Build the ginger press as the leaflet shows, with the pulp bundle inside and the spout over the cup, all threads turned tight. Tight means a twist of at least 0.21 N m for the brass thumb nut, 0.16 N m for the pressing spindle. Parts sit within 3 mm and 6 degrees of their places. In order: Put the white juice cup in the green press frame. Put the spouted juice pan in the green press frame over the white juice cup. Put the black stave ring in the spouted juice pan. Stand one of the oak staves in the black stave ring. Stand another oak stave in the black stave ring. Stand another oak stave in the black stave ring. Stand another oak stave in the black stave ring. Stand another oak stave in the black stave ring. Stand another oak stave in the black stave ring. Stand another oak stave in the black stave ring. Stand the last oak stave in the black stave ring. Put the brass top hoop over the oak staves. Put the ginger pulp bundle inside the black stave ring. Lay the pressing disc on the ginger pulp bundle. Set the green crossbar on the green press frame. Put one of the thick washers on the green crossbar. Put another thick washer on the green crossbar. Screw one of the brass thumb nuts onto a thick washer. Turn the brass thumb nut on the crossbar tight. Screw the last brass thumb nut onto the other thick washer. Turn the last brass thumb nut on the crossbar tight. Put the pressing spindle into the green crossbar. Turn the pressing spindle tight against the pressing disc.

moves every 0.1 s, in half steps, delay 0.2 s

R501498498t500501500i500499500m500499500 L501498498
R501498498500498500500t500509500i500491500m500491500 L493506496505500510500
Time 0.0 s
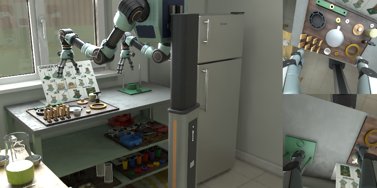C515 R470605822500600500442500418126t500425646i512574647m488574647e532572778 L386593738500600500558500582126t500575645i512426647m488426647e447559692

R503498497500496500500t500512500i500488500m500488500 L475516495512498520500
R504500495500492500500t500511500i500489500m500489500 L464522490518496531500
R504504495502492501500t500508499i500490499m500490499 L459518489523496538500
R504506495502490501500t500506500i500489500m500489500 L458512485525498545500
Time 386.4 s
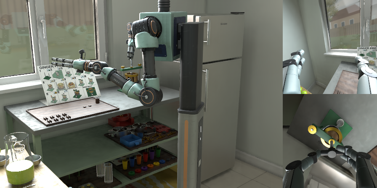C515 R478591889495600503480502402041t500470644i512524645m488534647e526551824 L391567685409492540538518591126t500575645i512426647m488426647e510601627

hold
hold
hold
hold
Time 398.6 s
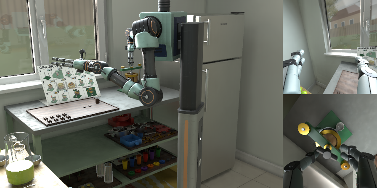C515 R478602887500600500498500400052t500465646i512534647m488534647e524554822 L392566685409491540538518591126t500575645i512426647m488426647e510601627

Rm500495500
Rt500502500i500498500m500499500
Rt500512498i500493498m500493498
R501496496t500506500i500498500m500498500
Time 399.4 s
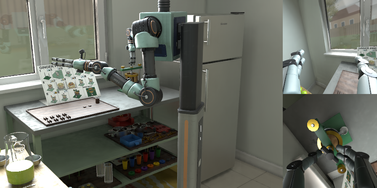C515 R479601888500600500519500402036t500471645i512524647m488524646e524553823 L391567685409492540538518591126t500575645i512426647m488426647e510601627

Rt500500501i500502500m500501500
Rm500504501
Rm500502500
hold
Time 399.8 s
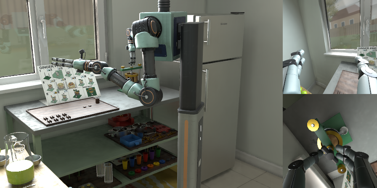C515 R479601888500600500519500402032t500474645i512523646m488523647e524553823 L391567685409492540538518591126t500575645i512426647m488426647e510601627

hold
R502498494500546500500
R501498493500592500500
R501498490498614499500t500501500
R499496492500618500500
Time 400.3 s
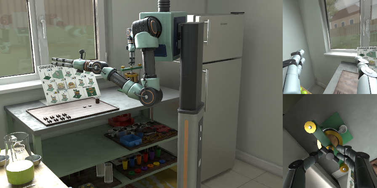C515 R479601888500600500499500400034t500474646i512524646m488525647e524553823 L391567685409492540538518591126t500575645i512426647m488426647e510601627

R496496492500618500500m500499500
R496496492500620500500
R495496493500622500500
R495498496500622500500
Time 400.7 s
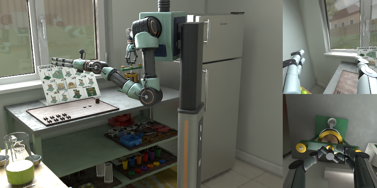C515 R478602887500600500426500433034t500474646i512524646m488525647e524554823 L391567685409491540538518591126t500575645i512426647m488426647e510601627

R495498496500622500500t500502499
R495496496500622500500
R497496497500596500500
R498496499500566500500
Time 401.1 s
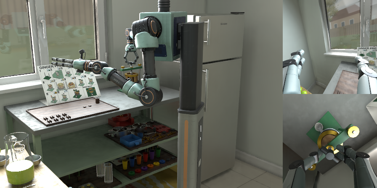C515 R477602887500600500401500513034t500474646i512524646m488525647e523553822 L391567685409492540538518591126t500575645i512426647m488426647e510601627

R498496499500546500500m500498499
R500496497501540498500
R500496497503538500500
R500496497502538501500
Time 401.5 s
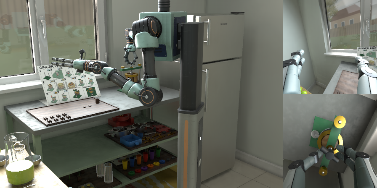C515 R476602887500600499417500556034t500474645i512524646m488525647e522552822 L391567685409491540538518591126t500575645i512426647m488426647e510601627

R500496497500540500500
R500496497500540500500
R500496497500532500500t500503499
R500496497500522500500
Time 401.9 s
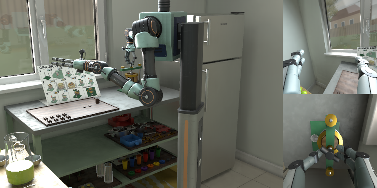C515 R476602887500600500436500576034t500473645i512524646m488526647e521552822 L391567685409491540538518591126t500575645i512426647m488426647e510601627

R501496496500492500500
Rt500504500m500496500
hold
hold
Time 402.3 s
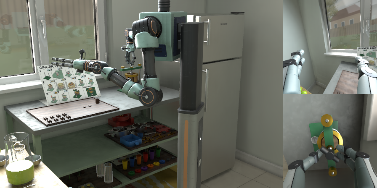C515 R476602887500600500440500580034t500474645i512524646m488525646e521552822 L391567685409491540538518591126t500575645i512426647m488426647e510601627

hold
Rt500496499i500506500m500504499
Rt500492499i500509500m500508499
Rt500491499m500509499
hold
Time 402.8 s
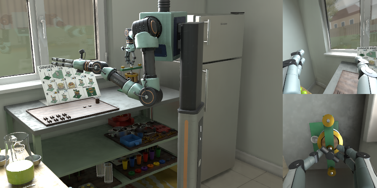C515 R476602887500600500439500579036t500473645i512527647m488526647e521552822 L391567685409492540538518591126t500575645i512426647m488426647e510601627

Rt500498500m500503500
hold
R503488497t500493501i500507500m500507501
R503464497t500484500i500516500m500516500
R500444494502500501500t500477500i500523500m500523500
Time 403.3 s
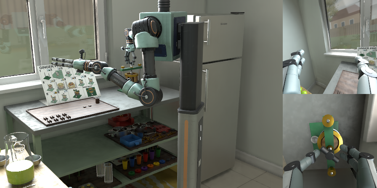C515 R476602887500600500439500580050t500466645i512533646m488533646e521552822 L391567685409491540538518591126t500575645i512426647m488426647e510601627

R495440490504500501500t500482500i500519500m500519500
R487446481510500503500t500489500
R470456464519500506500
R456466447528498508500
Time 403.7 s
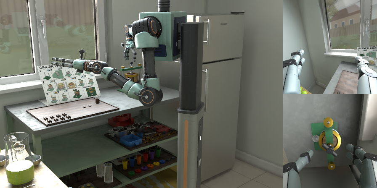C515 R475593887500600501439499580091t500445646i512553647m488554647e522551823 L391567685409491540538518591126t500575645i512426647m488426647e510601627

R443480431535498508500
R433492418539498512500
R433504412541500514500
R438514416540500515500
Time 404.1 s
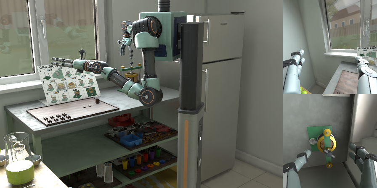C515 R467586878495598519439482577099t500441646i512558647m488558647e526560820 L391567685409491540538518591126t500575645i512426647m488426647e510601627

R455524436529502512500
R474528460518502510500
R490520481
hold
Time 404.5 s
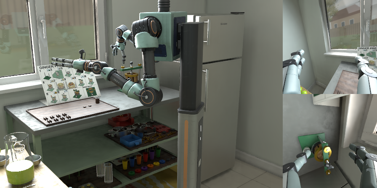C515 R454589863487589544442457569100t500441646i512558647m488558647e526575809 L391567685409492540538518591126t500575645i512426647m488426647e510601627

hold
R501498498
hold
hold
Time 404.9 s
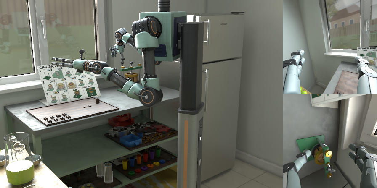C515 R453592861485587547444453568100t500441646i512558647m488558647e526578806 L391567685409491540538518591126t500575645i512426647m488426647e510601627

R501498498
hold
hold
R501498498
